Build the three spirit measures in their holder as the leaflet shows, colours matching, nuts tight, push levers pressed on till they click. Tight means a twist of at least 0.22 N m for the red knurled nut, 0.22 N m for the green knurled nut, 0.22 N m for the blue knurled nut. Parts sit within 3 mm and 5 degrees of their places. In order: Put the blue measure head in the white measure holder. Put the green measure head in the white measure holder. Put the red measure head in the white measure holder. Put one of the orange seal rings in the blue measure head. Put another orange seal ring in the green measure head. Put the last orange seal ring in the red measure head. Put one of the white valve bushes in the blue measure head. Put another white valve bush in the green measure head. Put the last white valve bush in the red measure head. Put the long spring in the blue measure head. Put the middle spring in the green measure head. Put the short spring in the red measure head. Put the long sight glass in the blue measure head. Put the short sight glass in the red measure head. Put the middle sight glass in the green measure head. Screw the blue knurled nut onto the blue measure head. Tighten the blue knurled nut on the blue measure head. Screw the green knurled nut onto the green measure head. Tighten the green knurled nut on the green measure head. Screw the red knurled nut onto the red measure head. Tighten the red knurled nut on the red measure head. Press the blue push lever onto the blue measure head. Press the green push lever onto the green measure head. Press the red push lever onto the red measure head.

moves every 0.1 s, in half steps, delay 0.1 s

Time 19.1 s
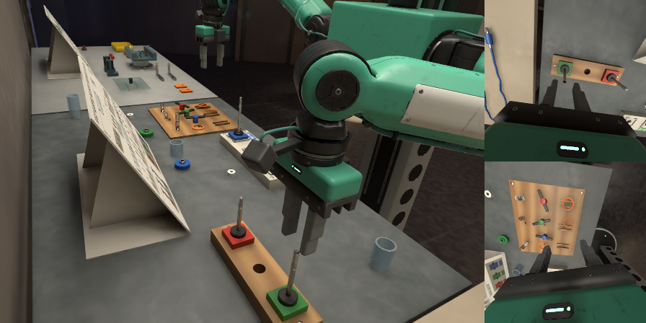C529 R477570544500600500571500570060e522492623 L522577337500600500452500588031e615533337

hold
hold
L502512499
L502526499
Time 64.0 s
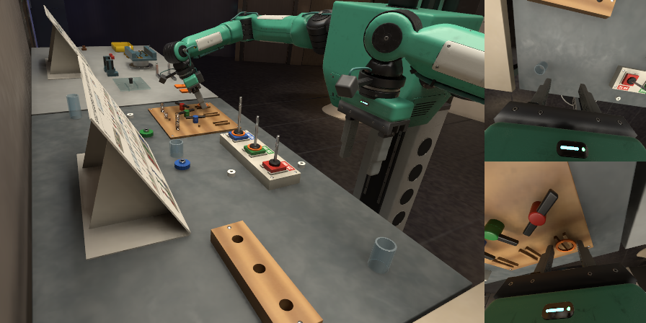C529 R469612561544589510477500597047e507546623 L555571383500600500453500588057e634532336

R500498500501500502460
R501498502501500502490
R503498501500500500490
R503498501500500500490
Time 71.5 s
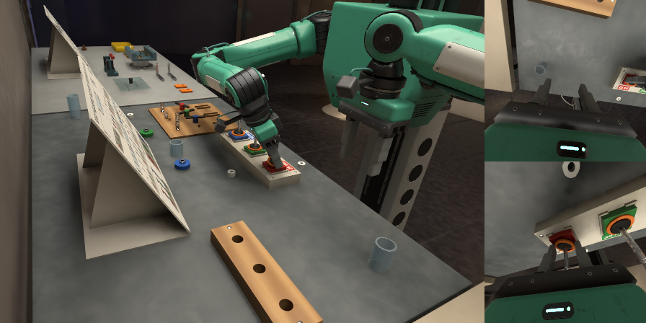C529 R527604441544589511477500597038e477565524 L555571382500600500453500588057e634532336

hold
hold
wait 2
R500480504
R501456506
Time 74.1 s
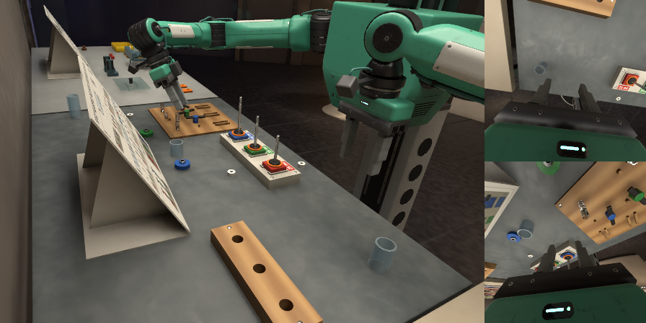C529 R457590494545589495511500599040e476549579 L555571382500600500453500588057e634532336

R398528575500514500500
R396534576501514502500
R399536576501512502500
R400534575501510502500
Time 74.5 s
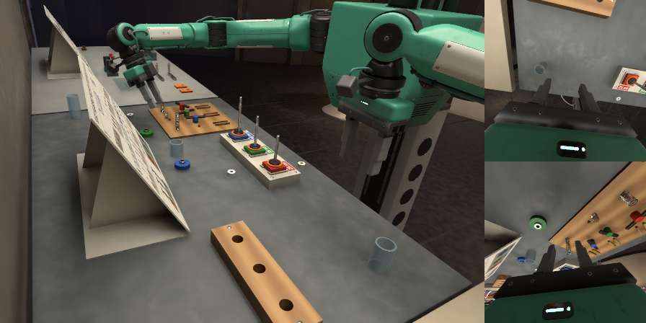C529 R434596510545589489522500597040e477549581 L555571382500600500453500588057e634532336

R408530568501508502500
R416526562
R440518545
R464510526502500503500
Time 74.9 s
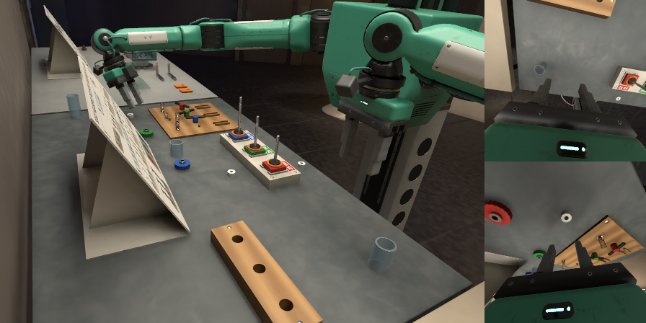C529 R414603526545588487528500596040e474550572 L555571383500600500453500588057e634532336

R484502512
hold
hold
hold
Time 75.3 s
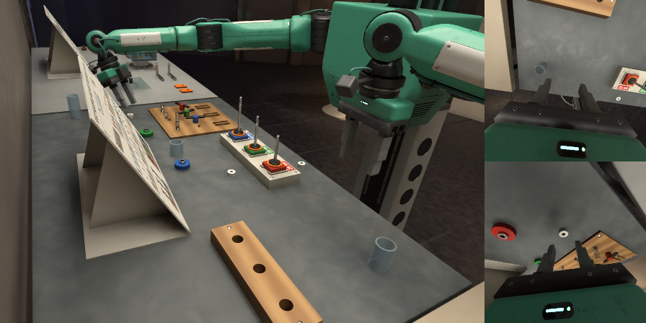C529 R409605529544589487529500596040e473549567 L555571382500600500453500588057e634532336

hold
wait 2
R503498498
hold
R503498498
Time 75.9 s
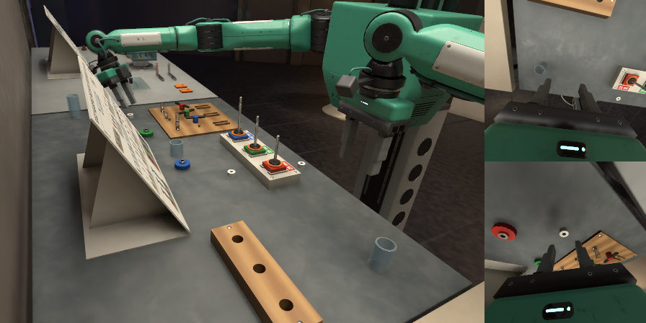C529 R409605529543589487528500596040e473549567 L555571382500600500453500588057e634532336

hold
hold
hold
R505516501
R508536502
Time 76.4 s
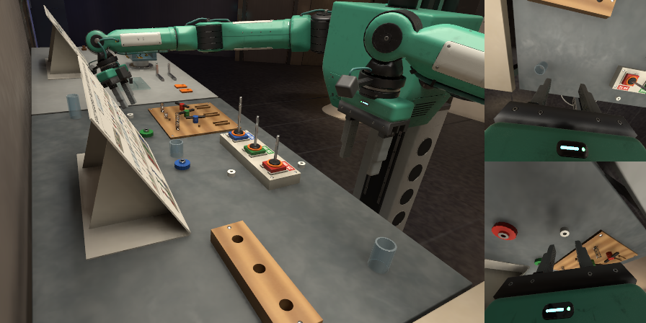C529 R409605529543589487528500596040e473549567 L555571382500600500453500588057e634532336

R507542503497502499500
R504536502
R503522501500500500500
hold
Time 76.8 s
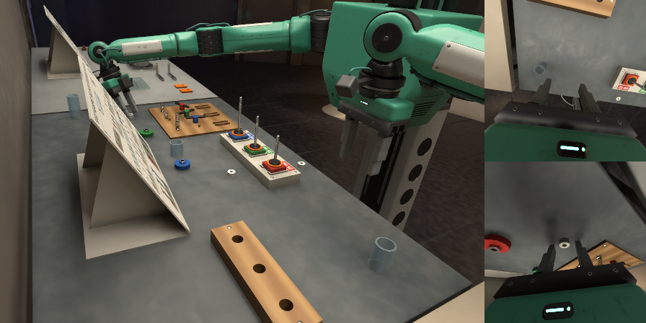C529 R410614529544589486529501596040e474553567 L555571383500600500453500588057e634532336

hold
R503496501500500500487
R503498501
hold
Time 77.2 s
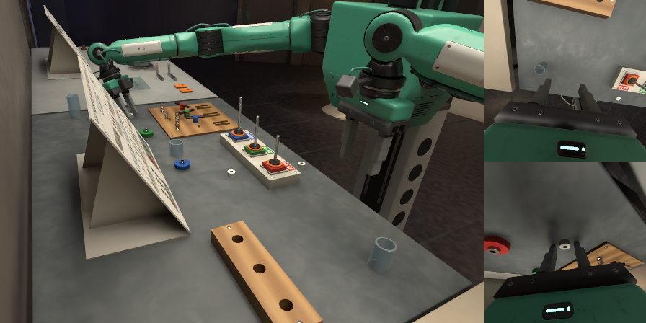C529 R409614529544589487529500596027e473553566 L555571382500600500453500588057e634532336

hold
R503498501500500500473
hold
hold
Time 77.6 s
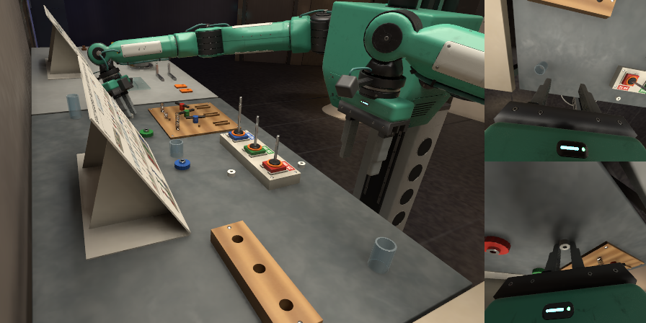C529 R409614529544589487529500596020e473553566 L555571382500600500453500588057e634532336

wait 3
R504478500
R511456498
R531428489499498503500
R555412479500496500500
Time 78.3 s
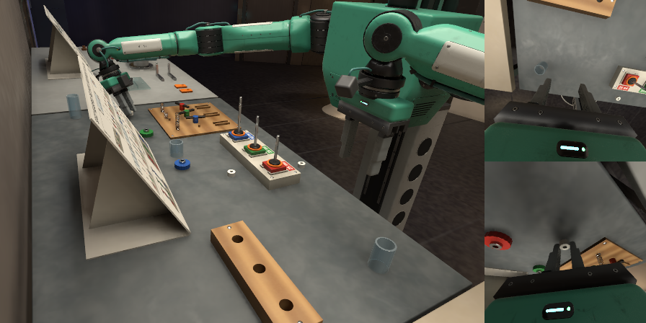C529 R410610529544589487529500596020e474552568 L555571382500600500453500588057e634532336

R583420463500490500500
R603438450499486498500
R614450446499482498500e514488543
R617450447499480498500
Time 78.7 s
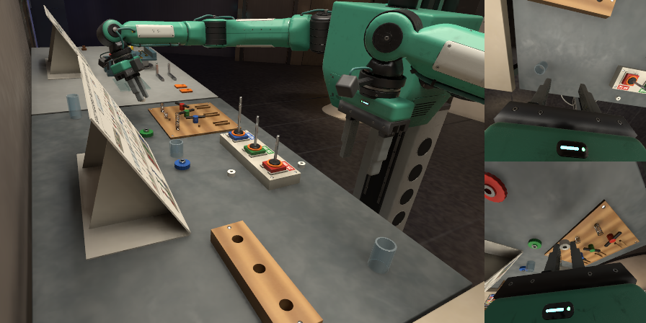C529 R425595521543590490522500597020e477548582 L555571383500600500453500588057e634532336

R617450447499480498500
R614452449501478497500e500480504
R612454450501478497500e496470498
R611454448499476498500e493476488
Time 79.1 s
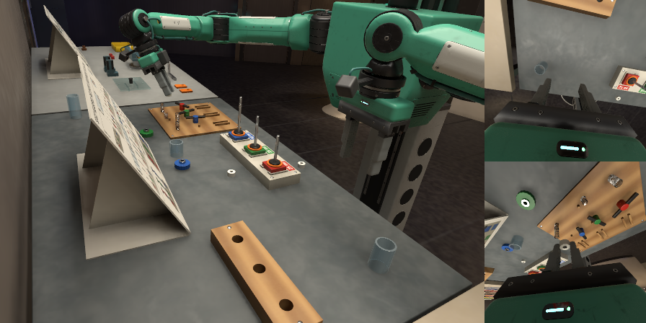C529 R450585511544590497508500600020e479544588 L555571382500600500453500588057e634532336

R611452448499476498500
R610450446499478498500
R610452446499480498500
R611454448499480498500e482462457
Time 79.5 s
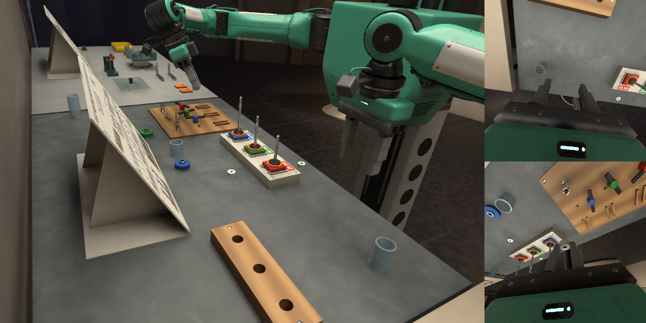C529 R473575500544590504491500600020e478540585 L555571382500600500453500588057e634532336

R612456450499484498500e484456454
R609462452499488498500e484466449
R588490460501492497500e485494451
R559516470
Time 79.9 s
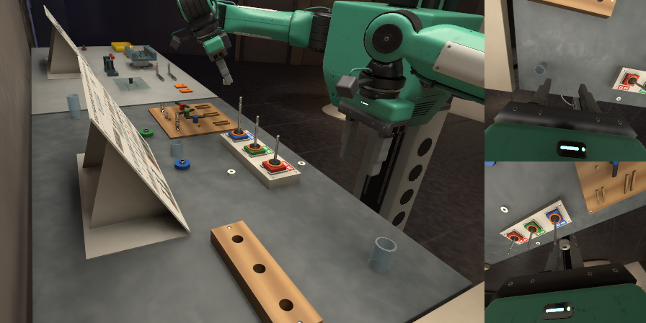C529 R496567489543590510479500598020e475533576 L555571382500600500453500588057e634532336

R534532482499498498500
R513534495
R504520500
hold
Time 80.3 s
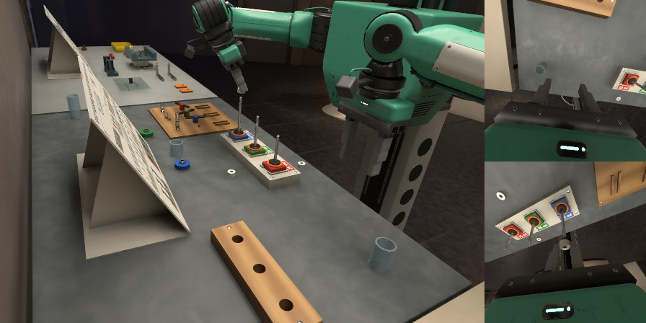C529 R504572485544589511477500597020e473536571 L555571382500600500453500588057e634532336

R501500502
hold
hold
R501498502
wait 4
R500498504
hold
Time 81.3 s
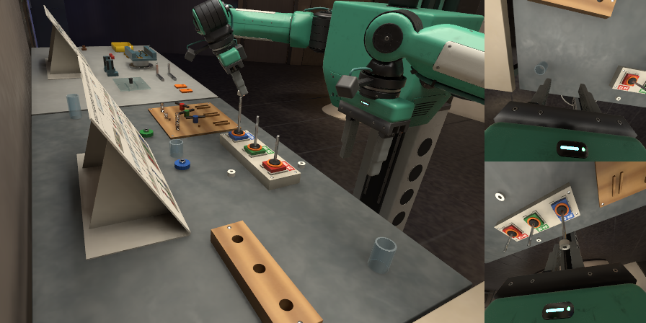C529 R504573485544589511477500597020e473536571 L555571382500600500453500588057e634532336

hold
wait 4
R503500501
R504504502
hold
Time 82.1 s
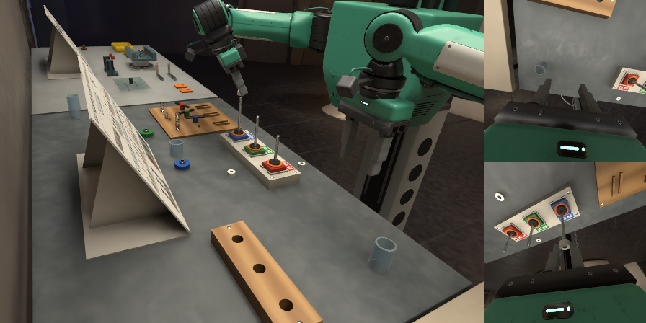C529 R504573485544589510477500597020e473536572 L555571382500600500453500588057e634532336

R502504503
R501504502
R501504502
R503504501
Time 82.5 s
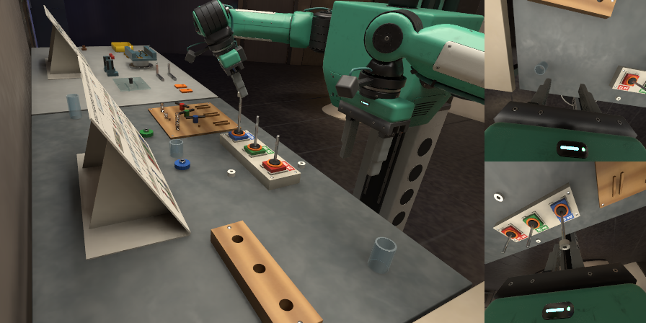C529 R504574485544589510477500597020e473537572 L555571382500600500453500588057e634532336

R503504501
R503504501
R501506502
R501506502
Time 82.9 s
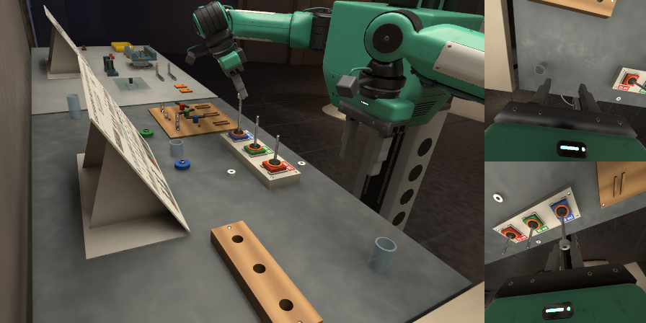C529 R504575485544589510477500597020e473537572 L555571382500600500453500588057e634532336

hold
hold
hold
R501516502
R501536502
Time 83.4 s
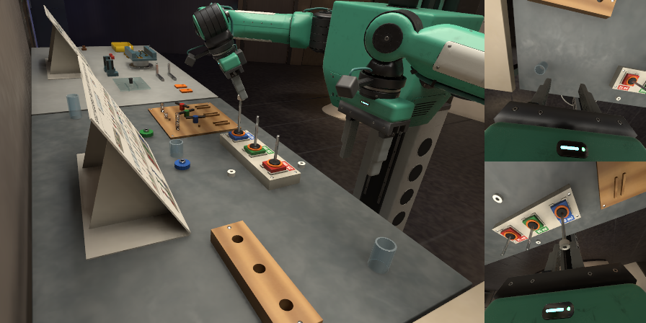C529 R504576485544589510477500597020e473538572 L555571382500600500453500588057e634532336

R501560502
R502574499e502532499
R500580500e502530503
R499574503
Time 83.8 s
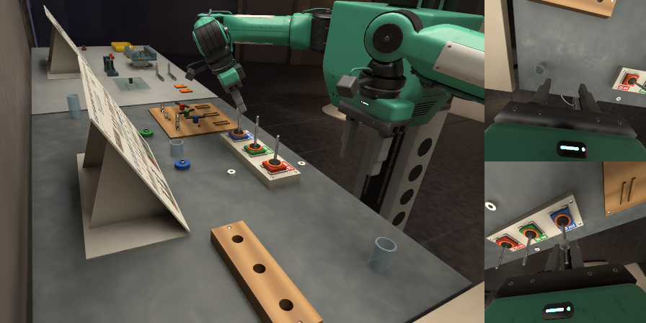C529 R504588485544589511477500597020e474543572 L555571382500600500453500588057e634532336

R501554502
R501532502
R501514502
R501504502500500500514
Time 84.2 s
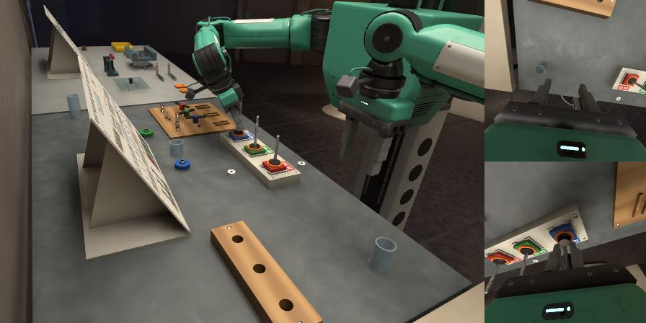C529 R504600485544589511477500597020e474548572 L555571382500600500453500588057e634532336

R503498501500500500512
hold
R501498502
hold
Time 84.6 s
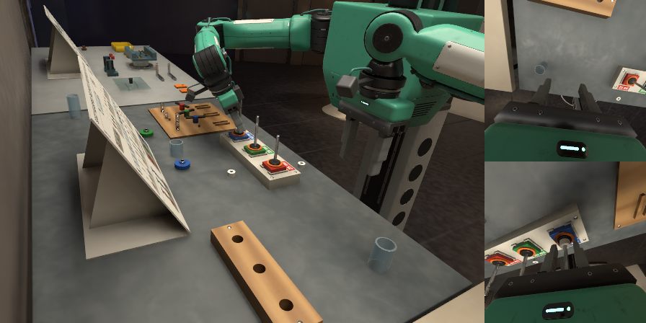C529 R504601485544589511477500597032e474549572 L555571382500600500453500588057e634532336

hold
R501482502
R501462502
R500434504
R500412504
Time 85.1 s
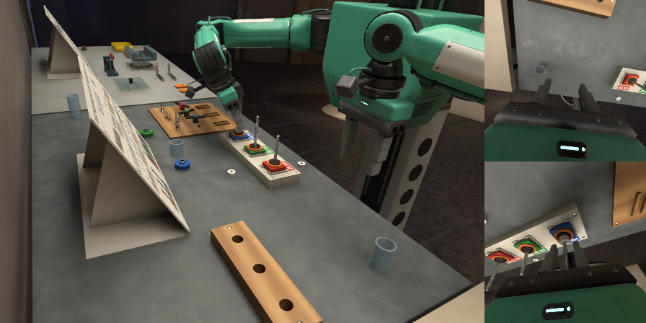C529 R504597485544589511477500597032e474547572 L555571382500600500453500588057e634532336

R499404503e496454500
R503406501e495452496
R501406497
R499412491
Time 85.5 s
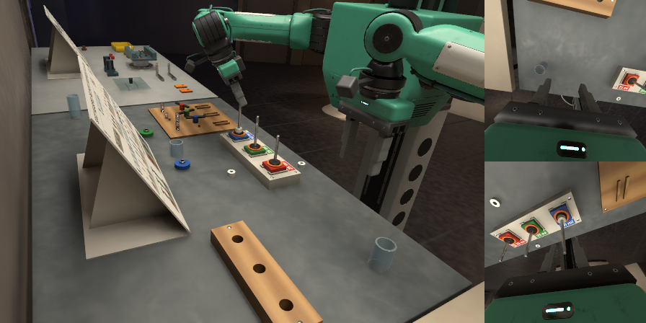C529 R504578485544589510477500597032e473538572 L555571382500600500453500588057e634533336

R499446475499500503500
R499488459499500505508
R495536440498500515500
R489570427493500527500e489512434
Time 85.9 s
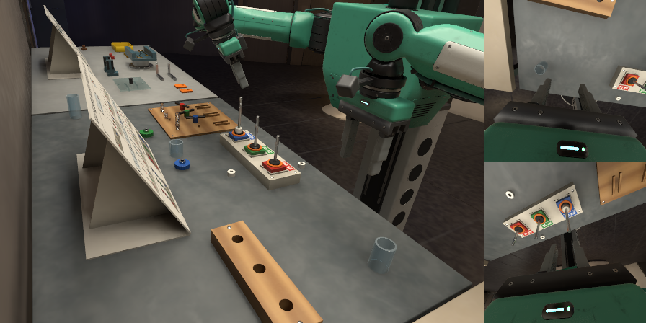C529 R503566480542590510477500597033e472533566 L555571382500600500453500588057e634533336

R489588418491500536500e490512429
R489594416489500541500
R491596415489500541500
R490590417489500537500
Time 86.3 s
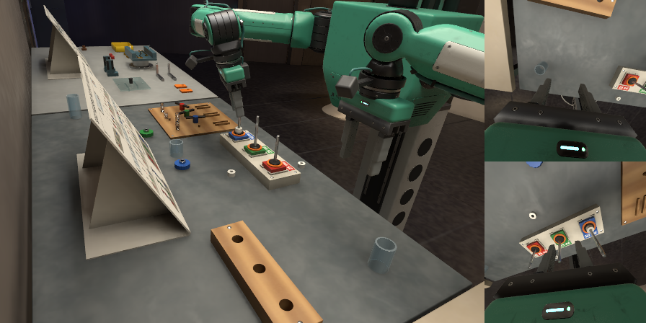C529 R501584463520598505477499597040e470535551 L555571382500600500453500588057e634532336

R492582423492500526500
R495574433495500515500
R496556451
R498536469498500504500
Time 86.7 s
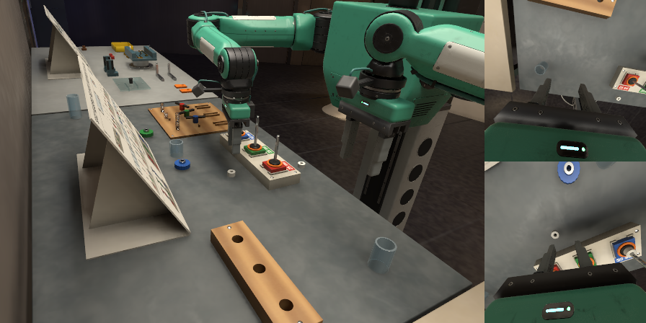C529 R499601446501600501477500597040e471542535 L555571382500600500453500588057e634532336

R499518487
hold
hold
R499498503
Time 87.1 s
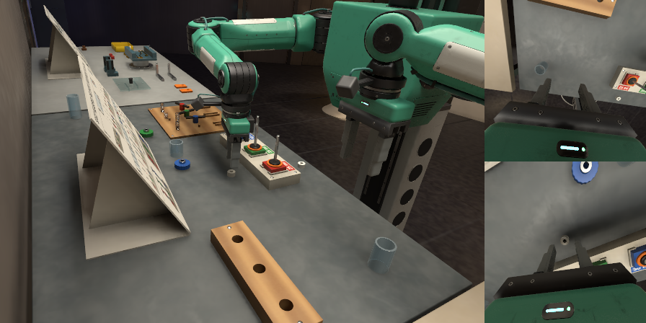C529 R499606442500600500477500597040e472544531 L555571382500600500453500588057e634532336

hold
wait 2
R501516502
R500534500
R500540500
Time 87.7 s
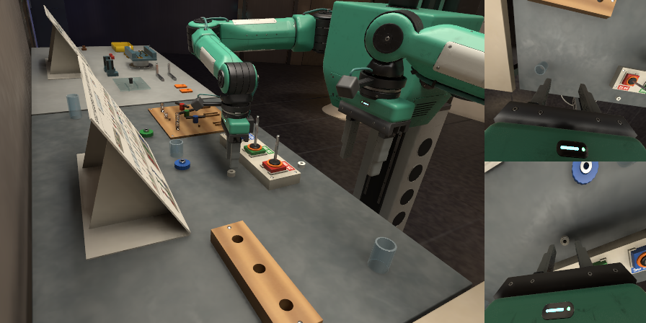C529 R499608442500600500477500597040e472545531 L555571382500600500453500588057e634532336

R500532500
R501518502
hold
hold
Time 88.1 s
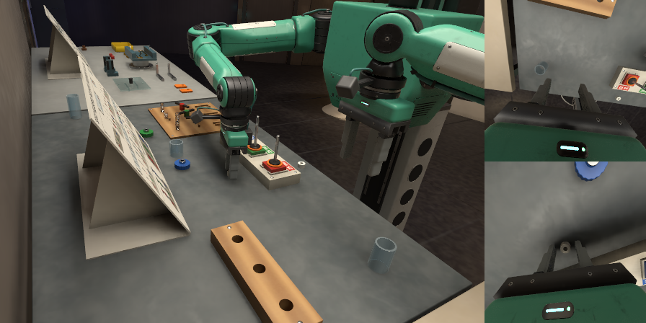C529 R499615442500600500477500597040e472549530 L555571382500600500453500588057e634532336

R501498502500500500487
hold
hold
hold
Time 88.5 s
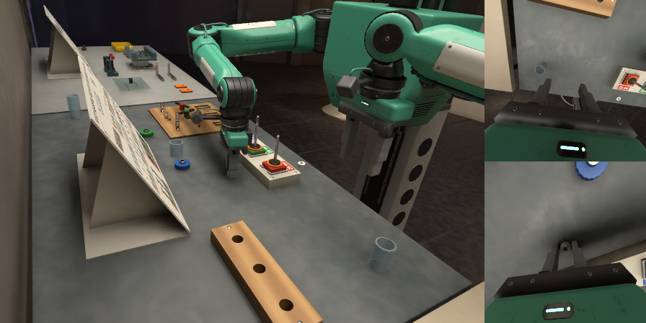C529 R499615442500600500477500597027e472549530 L555571382500600500453500588057e634532336

R500498504500500500473
hold
hold
R501498502
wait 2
R502480503
